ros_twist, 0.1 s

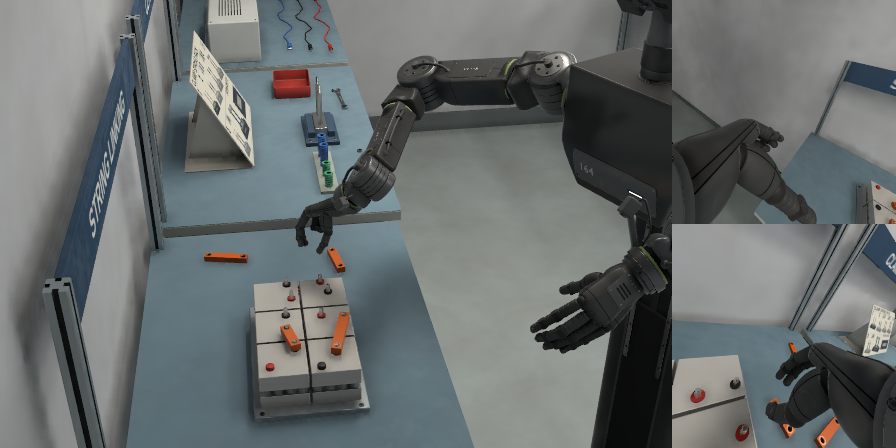R 514 -411 155, 31 6 -95, 34 -94 5, 29, tips 12 18 104, 20 60 105, 6 60 105, -8 33 55, -18 33 50. L 507 252 396, 31 -71 -64, -89 -44 6, 81, tips 13 10 103, 18 -89 104, 3 -89 105, -11 -90 102, -24 -88 86. Base. Camera 1248 937 1112, -44 -74 -51, -86 52 -2

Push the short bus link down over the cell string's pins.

right_twist: {linear: {x: -0.077, y: -0.087, z: -0.110}, angular: {x: 0.01, y: 0.02, z: -0.72}}
right_gripper: {position: 0.029}
right_thumb: {thumb_x: 0.000, thumb_y: 0.000, thumb_z: 0.000}
right_index: {index_x: 0.000, index_y: 0.000, index_z: 0.000}
right_middle: {middle_x: 0.000, middle_y: 0.000, middle_z: 0.000}
right_ring: {ring_x: 0.000, ring_y: 0.000, ring_z: 0.000}
right_little: {little_x: 0.000, little_y: 0.000, little_z: 0.000}
left_twist: {linear: {x: -0.001, y: -0.003, z: 0.001}, angular: {x: 0.00, y: 0.00, z: 0.00}}
left_gripper: {position: 0.081}
left_thumb: {thumb_x: 0.000, thumb_y: 0.000, thumb_z: 0.000}
left_index: {index_x: 0.000, index_y: 0.000, index_z: 0.000}
left_middle: {middle_x: 0.000, middle_y: 0.000, middle_z: 0.000}
left_ring: {ring_x: 0.000, ring_y: 0.000, ring_z: 0.000}
left_little: {little_x: 0.000, little_y: 0.000, little_z: 0.000}
cmd_vel: {linear: {x: 0.000, y: 0.000}, angular: {z: 0.00}}
